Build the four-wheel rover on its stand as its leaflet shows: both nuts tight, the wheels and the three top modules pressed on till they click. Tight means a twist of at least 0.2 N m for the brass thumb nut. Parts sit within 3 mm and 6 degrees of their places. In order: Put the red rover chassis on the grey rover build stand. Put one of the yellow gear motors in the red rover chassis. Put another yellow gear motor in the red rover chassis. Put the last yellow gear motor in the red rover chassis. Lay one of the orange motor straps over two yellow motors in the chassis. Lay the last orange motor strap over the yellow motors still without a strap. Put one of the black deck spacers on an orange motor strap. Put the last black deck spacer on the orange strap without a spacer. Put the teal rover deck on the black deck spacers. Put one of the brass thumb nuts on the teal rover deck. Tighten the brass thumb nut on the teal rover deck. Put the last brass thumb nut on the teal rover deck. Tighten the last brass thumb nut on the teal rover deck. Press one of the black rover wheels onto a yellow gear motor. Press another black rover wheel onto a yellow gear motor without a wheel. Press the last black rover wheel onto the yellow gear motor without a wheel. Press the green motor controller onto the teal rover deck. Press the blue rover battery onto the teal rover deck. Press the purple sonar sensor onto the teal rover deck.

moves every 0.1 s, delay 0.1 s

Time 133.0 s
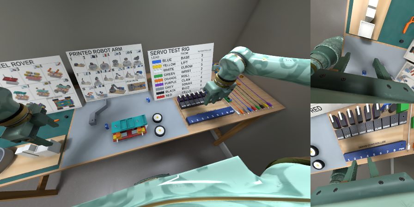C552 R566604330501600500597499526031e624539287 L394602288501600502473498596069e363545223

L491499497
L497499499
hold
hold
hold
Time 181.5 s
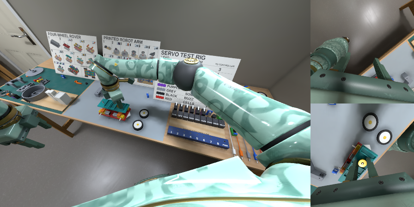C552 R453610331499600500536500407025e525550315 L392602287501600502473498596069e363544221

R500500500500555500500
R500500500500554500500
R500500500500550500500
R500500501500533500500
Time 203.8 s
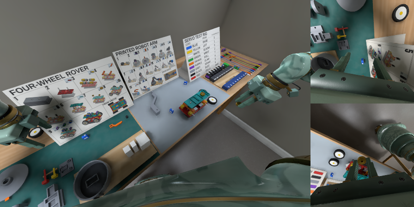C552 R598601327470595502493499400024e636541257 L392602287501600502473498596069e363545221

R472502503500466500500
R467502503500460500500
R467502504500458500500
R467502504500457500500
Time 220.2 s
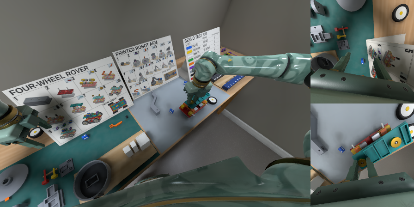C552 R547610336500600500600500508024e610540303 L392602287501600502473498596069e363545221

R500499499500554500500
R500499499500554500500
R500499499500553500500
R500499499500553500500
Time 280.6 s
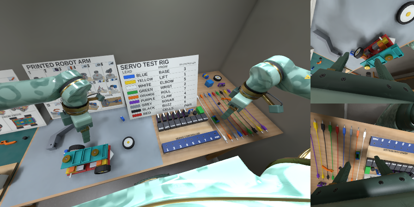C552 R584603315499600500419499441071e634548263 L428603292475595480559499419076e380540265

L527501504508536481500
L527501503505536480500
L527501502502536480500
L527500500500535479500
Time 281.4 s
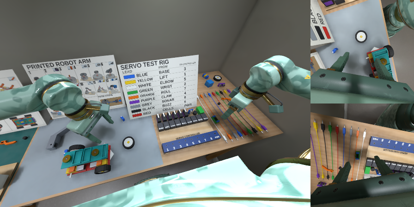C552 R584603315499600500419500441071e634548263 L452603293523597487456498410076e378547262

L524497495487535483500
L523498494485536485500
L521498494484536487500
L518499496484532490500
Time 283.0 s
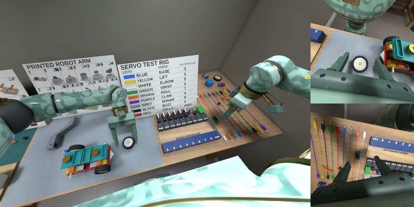C552 R584603315499600500419499441071e634548263 L468622289515571432402499478076e406558283

L499516502
L499521501
L499521501
L499517500
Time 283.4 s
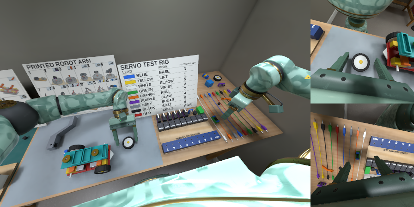C552 R584603315499600500419499441071e634548262 L467629290515571431402500478076e408562283

L499510500
hold
hold
L500500500501500500472
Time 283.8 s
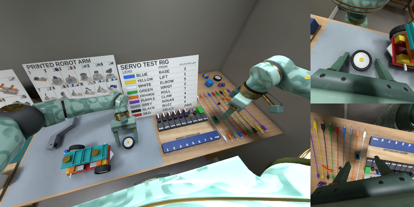C552 R584603315499600500419499441071e634548263 L467633290515571431402499478076e409564283

hold
hold
hold
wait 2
R500489499 L500493499
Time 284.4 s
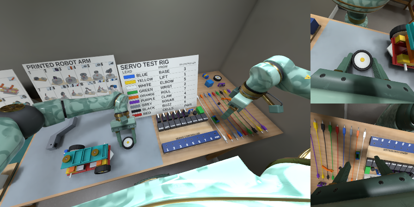C552 R584603315499600500419499441071e634548263 L467633290515572432402500478057e409564283

R500476499 L499484500
R500455499 L499469501
R500438499 L499457503e491480501
R500430500 L498448505
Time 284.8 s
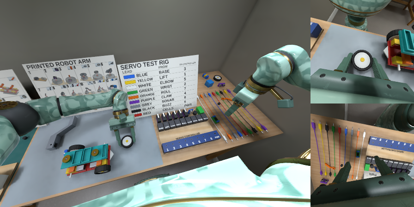C552 R584589315499600501419500441071e634545264 L467624290515572432402500478057e405557283

R499432501 L497446505
R499448501 L499452499
R499467500 L502464492
R499485500 L503481493
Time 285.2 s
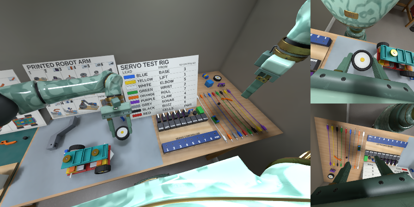C552 R584565316499600501419500441071e633536269 L466603291515572433402500478057e402547283

R499495500 L501494497
L500499500499500500500
hold
hold
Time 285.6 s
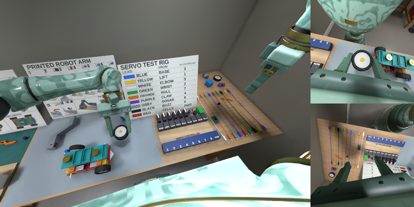C552 R584562316499600500419499441071e633535270 L467600290515572432402499478057e402547283

hold
B499497506
B498493517
B496488529
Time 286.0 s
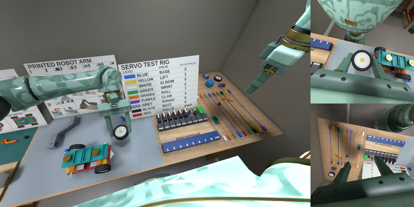C552 R584562316499600500419500441071e633535270 L467600290515572432402499478057e402547283

B494484540
B493479551
B492475560
B491472568
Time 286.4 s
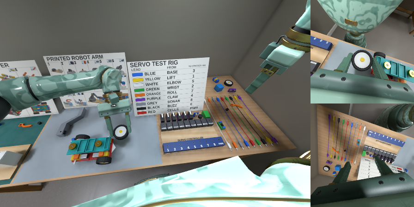C552 R584562316499600500419500441071e633535270 L467600290515572432402499478057e402547283

B491470574
B491468578
B490467579
B490467579
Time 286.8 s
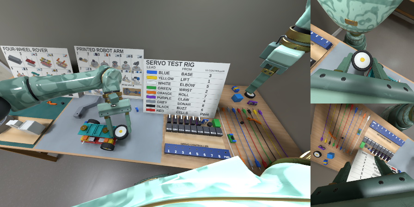C552 R584562316499600500419499441071e633535270 L467601290515572432402499478057e402547283

B490469577
B491471572
B491473566
B492475559
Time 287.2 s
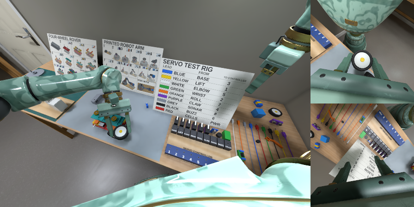C552 R584562316499600500419499441071e633535270 L467601290515572432402499478057e402547283

B493479550
B495484539
B497489527
B498494514
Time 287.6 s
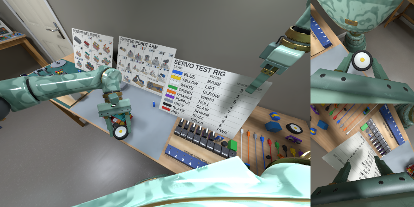C552 R583562316499600500419499441071e632535270 L467600290515572432402499478057e401547283

hold
hold
R500499499
hold
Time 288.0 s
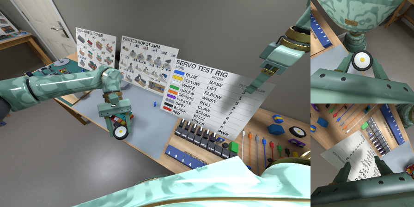C552 R584562316499600500419500441071e633535270 L467600290515572432402499478057e402547283

hold
hold
L495501502504502501500
L490502505509504502500
L482504511517508503500
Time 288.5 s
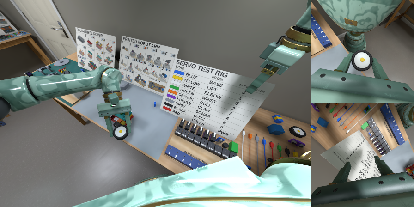C552 R584562316499600500419499441071e633535270 L465601291513574434402499480057e401545283

L475505516524512504500
L471505519529514503500
L470505520531514502500
L469504521531515500500
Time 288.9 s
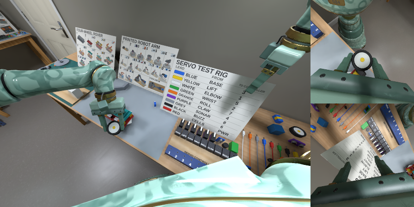C552 R584562316499600500419499441071e632535270 L455603297501593464400500497057e392537277

L469504522531515499500
L470504522531514497500
L471503522531514495500
L472501521531515493500
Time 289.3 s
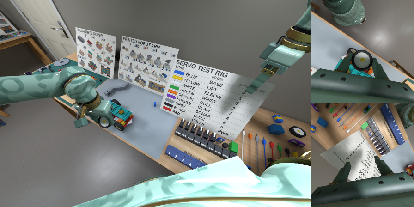C552 R584562316499600500419499441071e633536270 L442605307501600509402499518057e378537263

L474500520530515491500
L475499520529514489500
L476499519529514489500
L479502515524512490500
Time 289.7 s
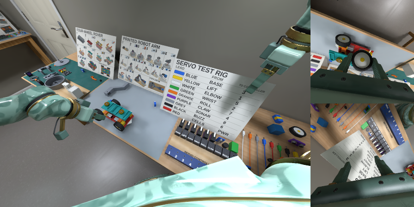C552 R584562316499600500419499441071e633536270 L431605315520585548408499539057e366544239

L484509512518509491500
L491523508510505494500
L496536503504502497500
L498540500501500499500
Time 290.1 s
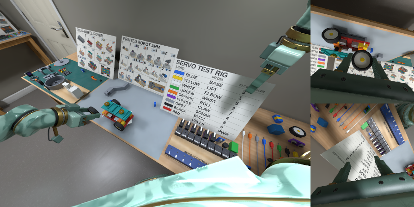C552 R584562316499600500419499441071e633536270 L426611320535570562413499550057e365550232

L499537499
L499527499
L499516500
hold
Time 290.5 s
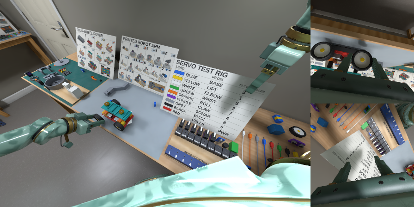C552 R584562316499600500419500441071e633535270 L425625320535569563413499550057e367555234

hold
L500500499
hold
hold
L501499501
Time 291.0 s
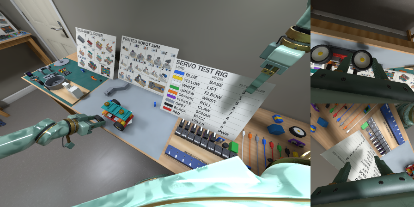C552 R584562316499600500419500441071e633535270 L425626319535570563413499549057e367556234

L502499502500499500500
L503499504
L504499505
L504499506
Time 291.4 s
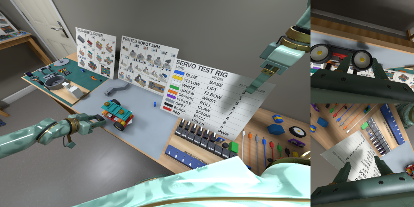C552 R584562316499600500419500441071e633535270 L426626321534570563413499549057e367556236

L504500506
L502500504
L502500504
hold
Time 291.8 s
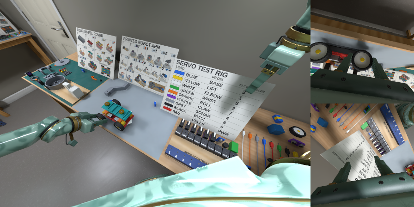C552 R584562316499600501419500441071e633536270 L427626322534570563413499548057e368557237

hold
L499500496
L497500493
L496500492
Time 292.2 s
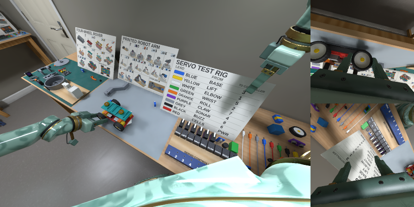C552 R584562316499600500419499441071e633535270 L427626322534570563413499549057e367557236

L496501493
L497500496
hold
hold
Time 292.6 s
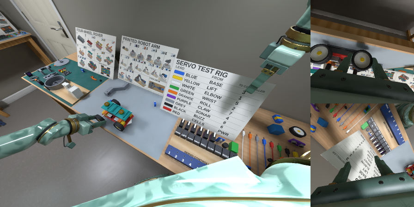C552 R584562316499600500419499441071e633535270 L426626320534570563413499549057e367556234

hold
L501499500
L502499501
L502499503
L503499504
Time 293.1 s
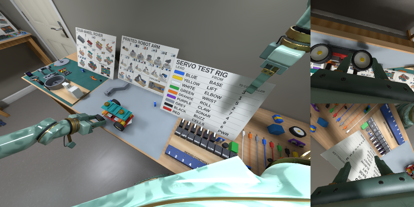C552 R584562316499600500419500441071e633535270 L426626321534570563413499549057e367556235

L504499506
L503499506
L503499505
hold
